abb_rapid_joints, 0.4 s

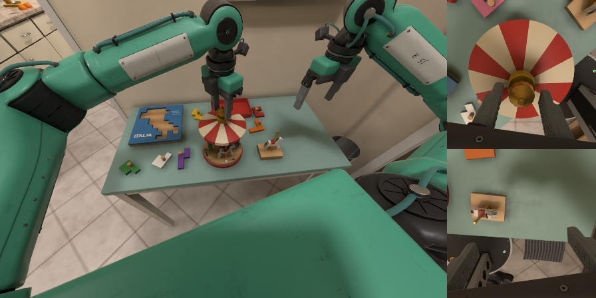R joints 67 84 -38 125 -74 115 -136, 385 -431 239, 0 0 -100, 0 -100 0, 110. L joints 96 -4 -77 88 96 -103 23, 466 -160 218, 0 0 -100, -94 -34 0, 44. Torso joints 516. Camera 123 -30 517, 55 -22 -81, -37 -93 0
T_ROB_R: MoveAbsJ [67.3,83.7,-38.2,125.3,-74.3,114.9,-136.1], vmax, fine, tool0;
T_ROB_R: g_MoveTo 110.0;
T_ROB_L: MoveAbsJ [96.1,-3.9,-76.6,88.2,95.8,-103.0,23.1], vmax, fine, tool0;
T_ROB_L: g_MoveTo 44.2;
Set_torso [515.6];

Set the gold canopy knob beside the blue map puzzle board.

T_ROB_L: MoveAbsJ [94.2,-4.3,-74.5,88.4,93.6,-105.0,-32.5], vmax, fine, tool0;
